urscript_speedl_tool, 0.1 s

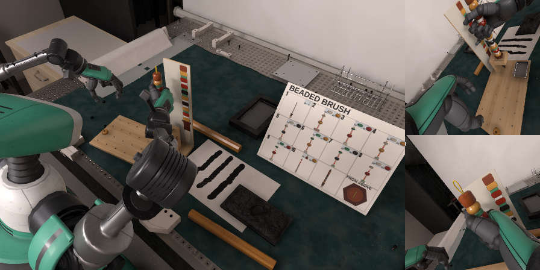R -185 621 799, -66 27 70, 71 -8 70, 0, tips 53 83 81, 21 46 76, 6 39 65, -10 33 63, -28 89 109. L -344 674 844, 0 100 0, -93 0 -36, 56, tips 15 -11 124, 24 -82 125, 6 -82 125, -10 -40 66, -21 -39 59. Base. Camera 1706, 0 72 70, 100 1 0

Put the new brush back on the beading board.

speedl(in_tool([0.000, 0.000, 0.000, 0.00, 0.00, 0.00]), a=5) # right
rq_move(255) # right
set_thumb([0.000, 0.000, 0.000]) # right
set_index([0.000, 0.000, 0.000]) # right
set_middle([0.000, 0.000, 0.000]) # right
set_ring([0.000, 0.000, 0.000]) # right
set_little([0.000, 0.000, 0.000]) # right
speedl(in_tool([0.000, 0.000, 0.000, 0.00, 0.00, 0.00]), a=5) # left
rq_move(108) # left
set_thumb([0.000, 0.000, 0.000]) # left
set_index([0.000, 0.000, 0.000]) # left
set_middle([0.000, 0.000, 0.000]) # left
set_ring([0.000, 0.000, 0.000]) # left
set_little([0.000, 0.000, 0.000]) # left
set_base([0.000, 0.000, 0.00])
